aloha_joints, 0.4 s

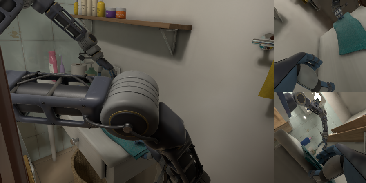R joints 49 79 18 74 44 95 -148, 629 -253 769, 3 79 -62, 2 62 79, 31, tips 13 15 105, 18 61 106, 3 56 106, -10 57 102. L joints 41 43 40 101 20 29 -88, 727 147 892, 3 -1 -100, -53 84 -3, 55, tips 13 -5 104, 17 -73 105, 4 -73 105, -10 -74 103. Torso joints 485. Camera 259 -616 1200, 63 68 -38, 76 -65 8
[0.719, 0.757, 0.694, 1.771, 0.355, 0.511, -1.540, 0.69, 0.013, -0.005, 0.104, 0.017, -0.073, 0.105, 0.004, -0.073, 0.105, -0.010, -0.074, 0.103, 0.848, 1.387, 0.321, 1.288, 0.764, 1.666, -2.590, 0.38, 0.013, 0.015, 0.105, 0.018, 0.061, 0.106, 0.003, 0.056, 0.106, -0.010, 0.057, 0.102, 0.485]

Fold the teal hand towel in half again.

[0.719, 0.757, 0.694, 1.771, 0.355, 0.511, -1.540, 0.69, 0.013, -0.005, 0.104, 0.017, -0.073, 0.105, 0.004, -0.073, 0.105, -0.010, -0.074, 0.103, 0.853, 1.381, 0.322, 1.283, 0.763, 1.677, -2.582, 0.17, 0.013, 0.024, 0.105, 0.018, 0.051, 0.106, 0.003, 0.046, 0.106, -0.010, 0.051, 0.102, 0.485]
